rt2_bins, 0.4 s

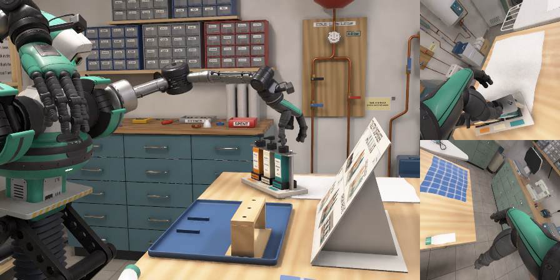R 427 -420 336, 0 0 -100, 91 -43 0, 96, tips 15 -12 123, 21 106 124, 4 106 125, -13 107 122, -28 104 102. L 610 444 178, 0 0 -100, -57 -82 0, 58, tips 19 -11 125, 24 -84 125, 6 -84 125, -10 -40 66, -21 -40 59. Camera 964 -1090 435, -38 91 -16, 93 38 -2

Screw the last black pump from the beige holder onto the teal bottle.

0 128 128 128 128 128 128 0 128 128 128 128 128 128 128 128 128 128 128 128 128 128 128 125 127 140 128 128 113 125 128 118 128 128 131 128 128 131 128 128 128 126 128 128 126
